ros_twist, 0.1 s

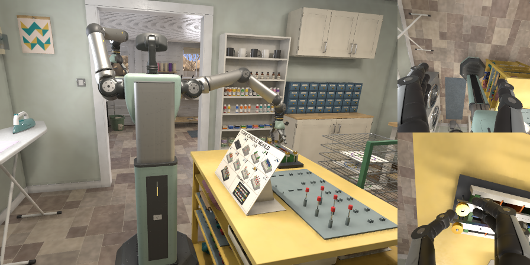R 79 -859 950, -1 2 -100, -96 -28 0, 34, tips 0 -27 145, 23 25 147, 0 25 146, -23 102 129. L 506 225 1360, 0 0 -100, 0 -100 0, 126, tips 0 76 145, 23 -74 147, 0 -74 147, -23 -74 147. Base. Camera -1354 72 1432, 94 -24 -26, -24 -97 3

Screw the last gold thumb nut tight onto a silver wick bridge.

right_twist: {linear: {x: 0.000, y: 0.000, z: 0.000}, angular: {x: 0.00, y: 0.00, z: 0.00}}
right_gripper: {position: 0.021}
right_thumb: {thumb_x: 0.000, thumb_y: 0.032, thumb_z: 0.000}
right_index: {index_x: 0.000, index_y: -0.031, index_z: 0.000}
right_middle: {middle_x: 0.000, middle_y: -0.031, middle_z: 0.000}
right_ring: {ring_x: 0.000, ring_y: 0.000, ring_z: 0.000}
left_twist: {linear: {x: 0.000, y: 0.000, z: 0.000}, angular: {x: 0.00, y: 0.00, z: 0.00}}
left_gripper: {position: 0.126}
left_thumb: {thumb_x: 0.000, thumb_y: 0.000, thumb_z: 0.000}
left_index: {index_x: 0.000, index_y: 0.000, index_z: 0.000}
left_middle: {middle_x: 0.000, middle_y: 0.000, middle_z: 0.000}
left_ring: {ring_x: 0.000, ring_y: 0.000, ring_z: 0.000}
cmd_vel: {linear: {x: 0.000, y: 0.000}, angular: {z: 0.00}}
